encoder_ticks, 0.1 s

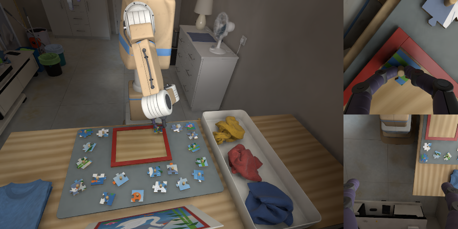R joints 164 -20 -132 71 7 83 147, 279 54 616, 0 0 -100, 0 100 0, 126, tips 0 -74 146, 0 74 147. L joints -9 52 -113 119 59 -59 6, -68 285 55, 0 0 -100, -71 70 0, 7, tips 0 12 146, 0 -11 146. Torso joints 669. Base. Camera 59 970 805, -21 -71 -68, -98 19 10
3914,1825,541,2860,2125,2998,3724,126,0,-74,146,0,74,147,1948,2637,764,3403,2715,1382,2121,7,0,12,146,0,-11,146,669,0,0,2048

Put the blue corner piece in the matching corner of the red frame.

3914,1824,541,2860,2125,2998,3724,126,0,-74,146,0,74,147,1952,2636,768,3390,2686,1384,2149,0,0,4,143,0,1,141,669,0,0,2048
